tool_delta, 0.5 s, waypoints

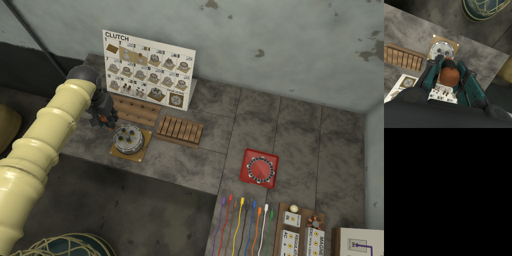R -304 796 385, -4 100 -2, -98 -3 20, 31. Base. Camera 1071, 0 91 40, 100 0 0

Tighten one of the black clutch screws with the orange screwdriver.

R500502500503504368469 B500500500
